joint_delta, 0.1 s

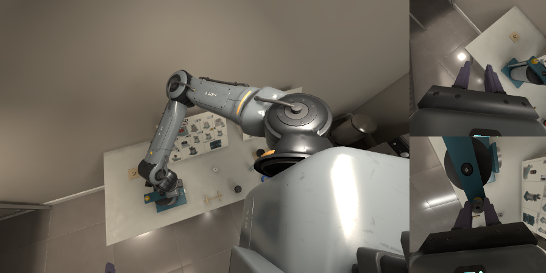R joints 68 31 -111 105 -63 -26 -43, 337 -139 247, -1 0 -100, 41 -91 -1, 29. L joints 67 59 -105 118 -23 -40 -80, 470 197 344, 55 -21 -81, -36 -93 0, 34. Torso joints 738. Camera 174 -61 1050, 10 -43 -90, -97 -22 0

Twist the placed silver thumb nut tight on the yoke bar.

R466509545497469479744471 L500500500500501500500500
